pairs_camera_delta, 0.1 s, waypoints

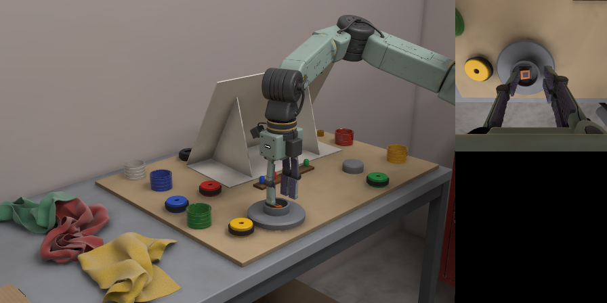R 117 92 1303, 1 94 35, 74 -24 62, 46. Base. Camera 613, -2 -94 -35

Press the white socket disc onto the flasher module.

position x=+0 y=+6 z=+2 rotation rx=+0.0 ry=-0.1 rz=+0.0 | base forward=-1 left=+0 turn_left=+0.0
